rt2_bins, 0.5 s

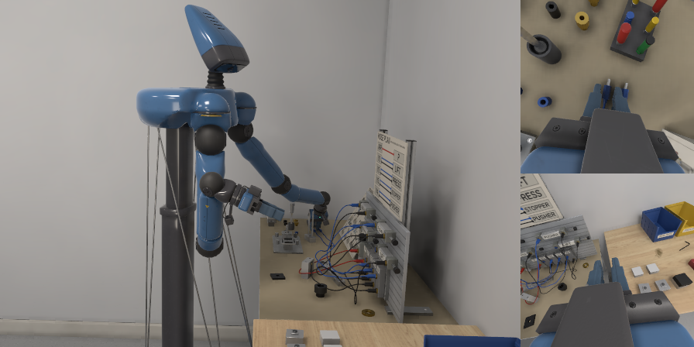R 377 -467 398, 92 13 -37, 14 -99 0, 19. L 371 765 26, -22 50 -84, 92 39 0, 24. Base. Camera 625 -1978 785, -20 97 -17, 98 21 3

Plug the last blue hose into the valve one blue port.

0 128 128 128 128 128 128 205 128 127 123 128 128 128 255 128 128 128
